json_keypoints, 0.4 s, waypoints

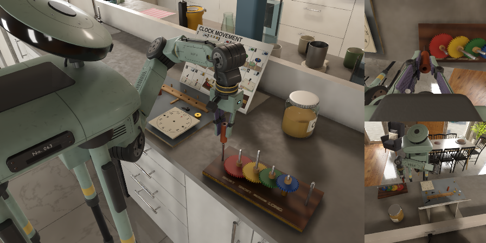R 474 -211 159, 0 0 -100, 13 -99 0, 19. Base. Camera -66 -660 719, 51 62 -60, 75 -66 -5
{"arm": {"points": [473.9, -211.3, 278.8, 471.3, -191.6, 158.9, 476.2, -230.5, 158.8]}, "base": [0.0, 0.0, 0.000]}

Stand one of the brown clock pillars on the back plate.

{"arm": {"points": [472.3, -210.1, 243.7, 470.6, -195.0, 123.7, 474.5, -225.1, 123.7]}, "base": [-0.2, 0.0, 0.000]}
